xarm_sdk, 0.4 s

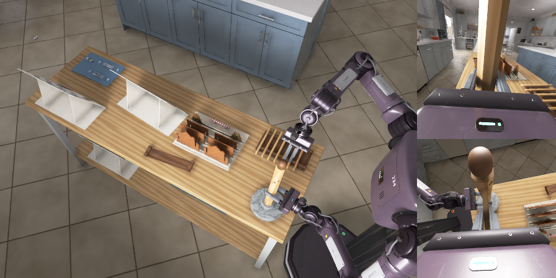R 466 -78 1240, 17 44 -88, 94 -35 0, 11. L 502 -13 1041, 94 -35 1, -35 -94 0, 38. Base. Camera 599 615 2375, 16 -52 -84, -96 -26 -2
right.set_servo_cartesian([465.7, -77.5, 1239.6, -179.8, -28.1, 69.2])
right.set_gripper_position(85)
left.set_servo_cartesian([501.7, -13.2, 1040.7, -25.1, -89.5, -175.5])
left.set_gripper_position(292)
base.move(0.0, 0.0, 0.0)

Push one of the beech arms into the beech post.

right.set_servo_cartesian([465.1, -80.1, 1238.8, -179.9, -28.0, 69.1])
right.set_gripper_position(0)
left.set_servo_cartesian([500.0, -13.5, 1036.2, -152.6, -89.5, -48.2])
left.set_gripper_position(214)
base.move(0.0, -0.2, 0.0)
